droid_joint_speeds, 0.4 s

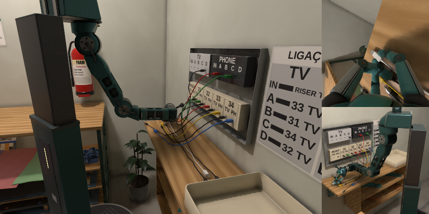R joints 39 18 68 85 -78 87, 554 -117 28, 54 45 -71, -55 -45 -70, 24, tips 0 29 107, 14 8 154, -14 8 153. Torso joints 722. Base. Camera -421 -826 493, 75 60 -30, 63 -78 1

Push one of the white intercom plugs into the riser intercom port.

[0.00, -0.15, 0.45, -0.06, -0.03, 0.31, 0.94, 0.000, 0.000, 0.000, 0.002, -0.006, 0.000, -0.001, 0.000, 0.003, 0.000, 0.000, 0.000, 0.000]
